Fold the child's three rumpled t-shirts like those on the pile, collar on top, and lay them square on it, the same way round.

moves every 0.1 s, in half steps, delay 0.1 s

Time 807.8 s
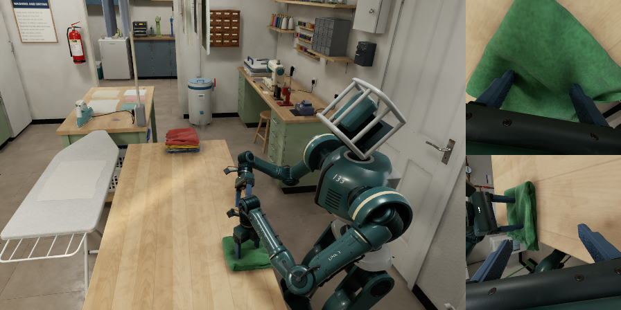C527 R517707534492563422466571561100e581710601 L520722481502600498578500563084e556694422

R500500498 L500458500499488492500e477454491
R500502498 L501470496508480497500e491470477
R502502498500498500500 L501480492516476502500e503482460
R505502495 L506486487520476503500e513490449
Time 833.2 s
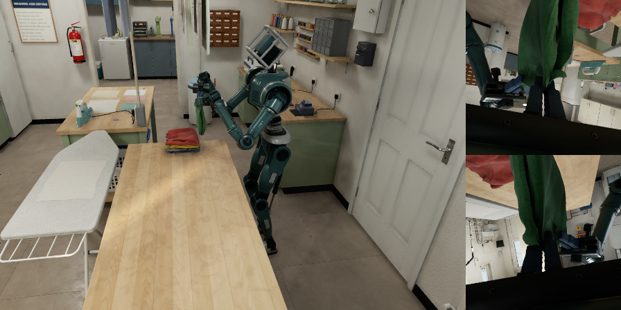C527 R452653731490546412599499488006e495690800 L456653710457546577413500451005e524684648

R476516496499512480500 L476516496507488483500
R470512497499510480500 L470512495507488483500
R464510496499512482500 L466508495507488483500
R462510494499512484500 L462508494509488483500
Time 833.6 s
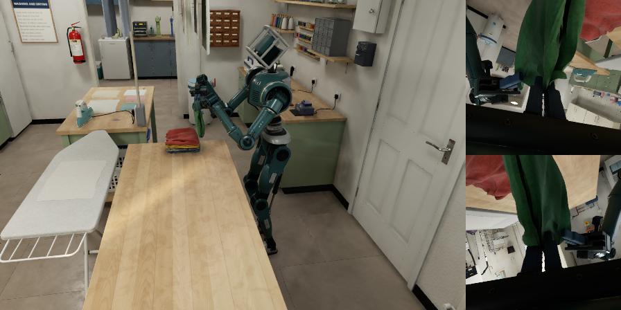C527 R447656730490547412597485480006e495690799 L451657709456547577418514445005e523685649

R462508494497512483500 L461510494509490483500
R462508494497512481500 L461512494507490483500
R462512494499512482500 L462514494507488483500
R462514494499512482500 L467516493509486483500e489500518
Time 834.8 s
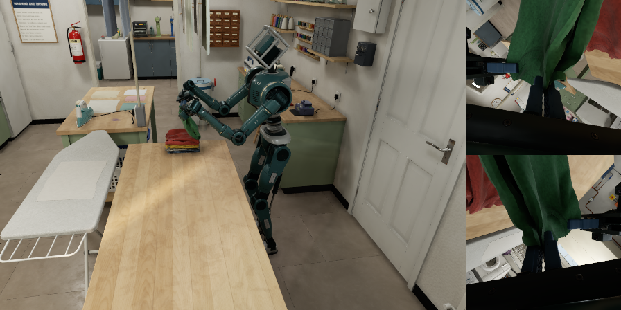C527 R424667726487549414576448460006e490684792 L429667705455549575445551434005e513685670

R474522496498510486500 L473522494506490487500
R482520497500508488500e499496480 L481518495504492490500e491494519
R488514498499506492500 L488510498503494492500
R494508501 L494506497
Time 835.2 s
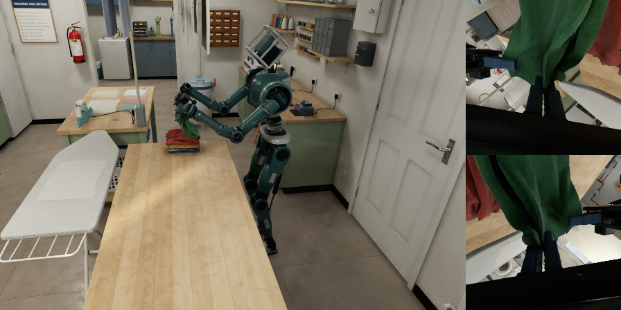C527 R418672725487549414567440456006e490683787 L423672704455550574454559433005e510684675

L496504497
R500500502500500498500
hold
hold
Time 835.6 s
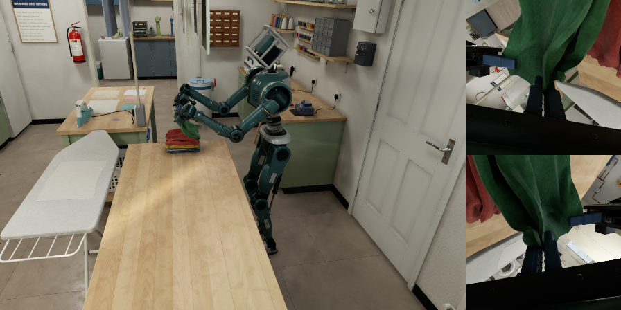C527 R418673725487549414565439455006e490683786 L422673704455550574456560433005e510684675

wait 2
R498502500 L500500498500498498500
R494506499498502498500 L498504500503498496500
R492510499499504496500 L494510499503498494500e498500510
R490514500499504494500 L490514498505496495500
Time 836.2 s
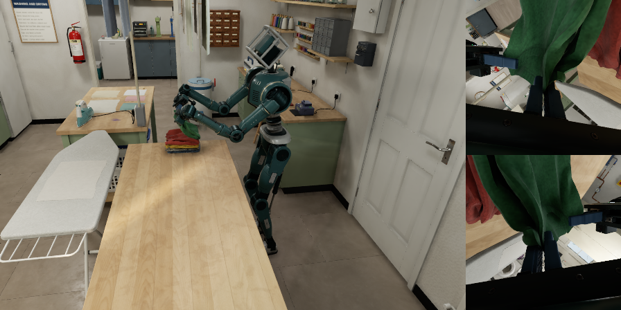C527 R417674725487549414565438455006e490683786 L422674704455550574457561434005e510684676

R486518500498506489500e500496490 L485518495505494493500
R482522497496506487500 L481524495508494491500
R480528497496508487500 L481526495508494489500
R480530501498508489500 L482528497508492489500e494496511
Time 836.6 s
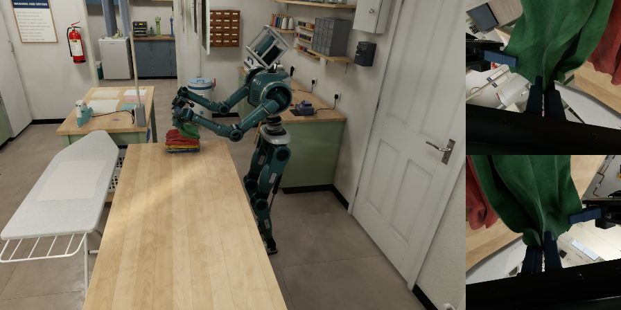C527 R414678724488548413558433454006e489682784 L418678703456548575463567435005e509683677

R482528501498508489500 L482526499508492489500
R482526499496508487500 L482526499508492489500
R482526497496508487500 L483526495506492489500
R482526497496506487500 L485528495506492489500e492494511
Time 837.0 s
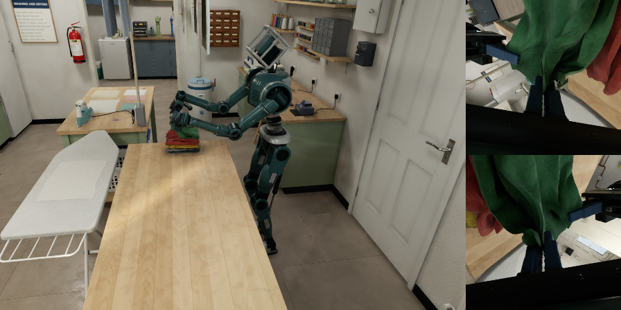C527 R410684724487547413549427453006e489681784 L415684703456548576472573438005e508681679

R482526499496506487500 L484528497508494489500
R484526499496506487500 L484528499508494489500
R486528498498504488500 L485528495508496489500
R486528498498502488500 L486528496508498489500
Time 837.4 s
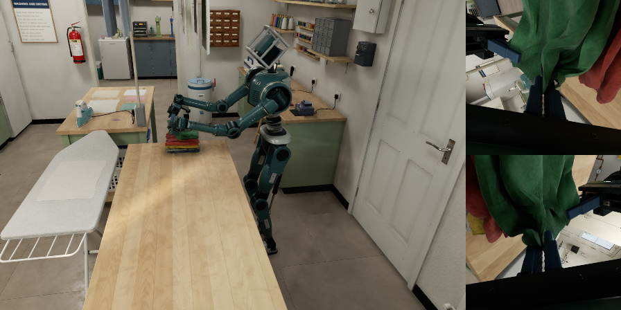C527 R406690723488546412541421454006e487679783 L411690702456547577480578441005e506680680

R488524500498502488500 L490524496508498491500
R490518500497502491500 L492518497505498493500
R494512501497502493500 L494512497503500494500
R496508501 L496506497503500496500
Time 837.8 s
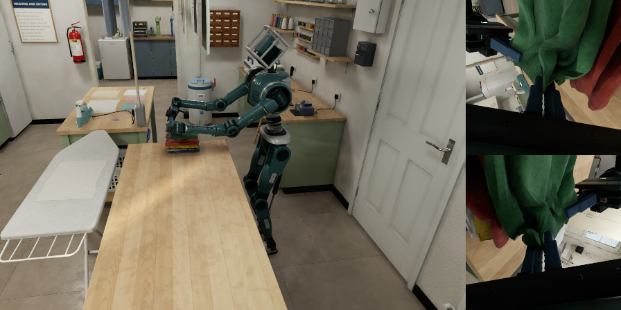C527 R404695723491545411534418455006e484675783 L409694702459545579485582445005e504676678

L500504498
hold
hold
hold
hold
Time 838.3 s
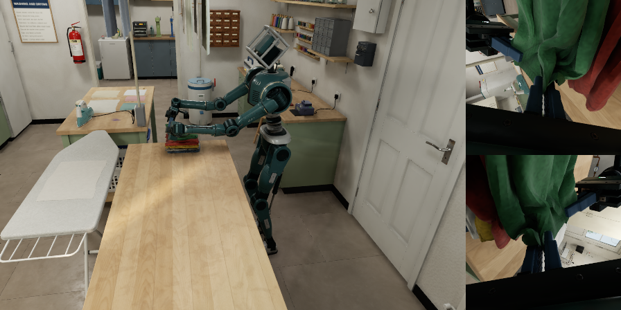C527 R404696723491545411533417455006e483674783 L409695702459545579486583446005e503675678

hold
R500500502
hold
R500502502500500498500 L498502498500498498500
R498504500501500496500 L495504495501498496500
R496506499499502494500 L493506491501498496500
R494506499 L491508491501496496500
R496504499501502496500 L493506493
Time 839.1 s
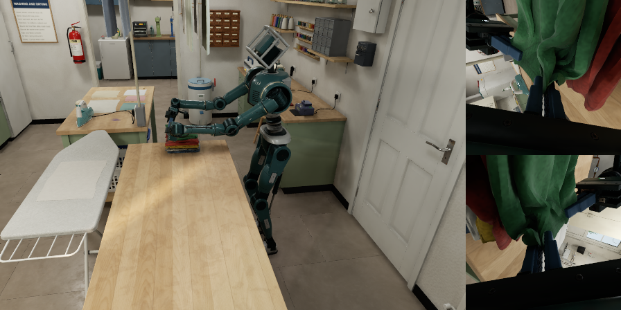C527 R403696723492545411531416455006e483673783 L408696701460546579488583446005e502674677

hold
hold
hold
R500500502500500500514 L500502498500500500514
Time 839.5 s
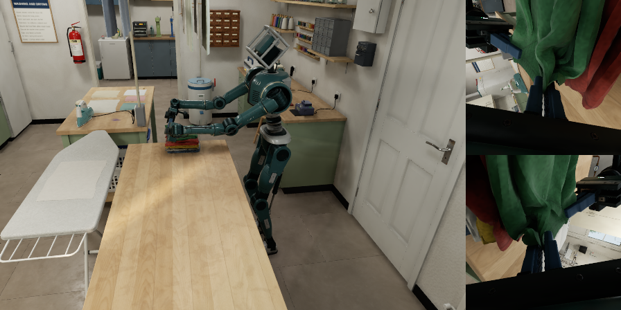C527 R403697722492545411530416455006e482672783 L407697700459546579489584446005e502673677

R500500502500500500513 L500502498500500500513
L500500498
hold
hold
hold
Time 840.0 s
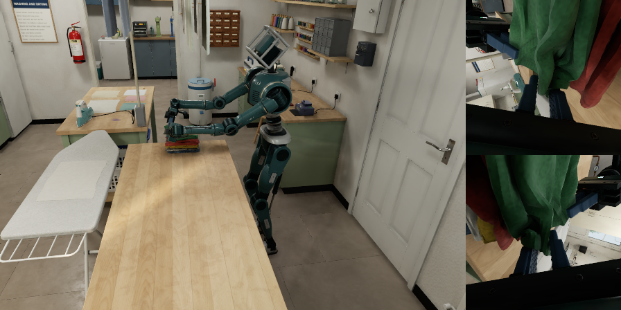C527 R403697723492545411530416455019e482672783 L407697700459546579489584446018e502673676

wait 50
R500500498
hold
hold
hold
R499500504 L501498496
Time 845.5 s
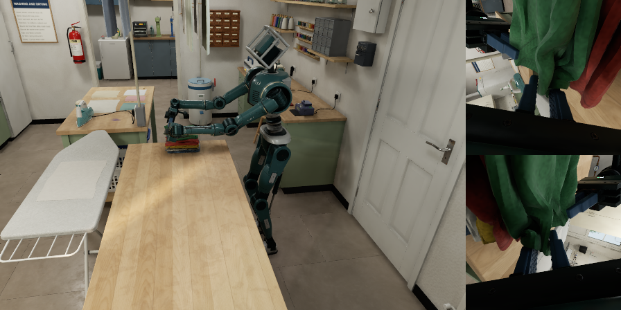C527 R403697722492545411530416455019e482672783 L407697700459546579489584446018e502673676

R498498510 L503498492
R497496518500500502500 L505494485
R496492526499500504500 L508492477500500502500
R494488538499498504500 L509486467499502504500
